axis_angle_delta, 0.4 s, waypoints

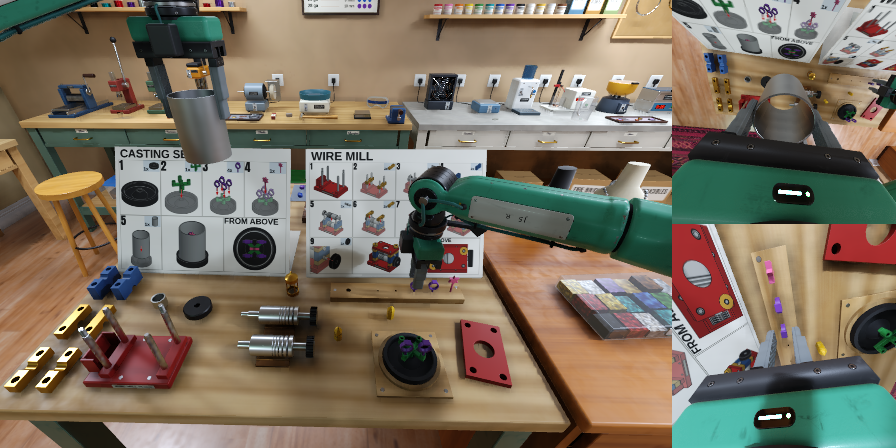R 628 -120 914, -2 0 -100, -100 -7 2, 24. L 615 272 1254, 1 0 -100, 0 -100 0, 76. Base. Camera 146 9 1366, 83 8 -56, 9 -100 0

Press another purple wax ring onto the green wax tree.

right position: 0.0 0.0 -1.0; rotation: 0.03 -1.00 0.09 0.4
left position: -0.1 0.0 0.2; rotation: -0.02 -1.00 -0.04 0.1; gripper: 6.5
base: 0.0 0.0 0.0
